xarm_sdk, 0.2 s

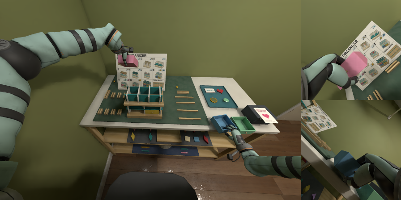R 424 -454 824, 72 2 -69, 69 2 72, 10, tips 12 26 104, 17 48 104, 3 50 104. L 687 167 1123, 9 1 -100, -100 0 -9, 10, tips 13 -27 103, 17 -49 105, 3 -50 103. Base. Camera 119 1 1414, 68 3 -73, 4 -100 0
right.set_servo_cartesian([423.6, -453.6, 823.6, 133.9, 0.1, 91.7])
right.set_gripper_position(107)
right.move_thumb(12.3, 26.4, 103.8)
right.move_index(17.3, 48.0, 104.4)
right.move_middle(3.1, 50.3, 104.4)
left.set_servo_cartesian([687.0, 167.4, 1123.0, -174.8, 0.4, -90.0])
left.set_gripper_position(106)
left.move_thumb(13.0, -27.3, 103.2)
left.move_index(17.5, -49.3, 104.7)
left.move_middle(3.0, -50.5, 103.4)
base.move(0.0, 0.0, 0.0)

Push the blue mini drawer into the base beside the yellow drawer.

right.set_servo_cartesian([419.9, -436.8, 837.7, 133.9, 0.1, 90.7])
right.set_gripper_position(0)
right.move_thumb(13.2, 37.8, 100.6)
right.move_index(17.1, 44.4, 103.2)
right.move_middle(3.2, 48.3, 103.6)
left.set_servo_cartesian([686.8, 167.4, 1123.3, -174.8, 0.4, -90.0])
left.set_gripper_position(1)
left.move_thumb(13.6, -37.3, 100.5)
left.move_index(17.3, -46.0, 103.7)
left.move_middle(3.1, -48.4, 102.6)
base.move(-0.2, 0.1, 0.0)
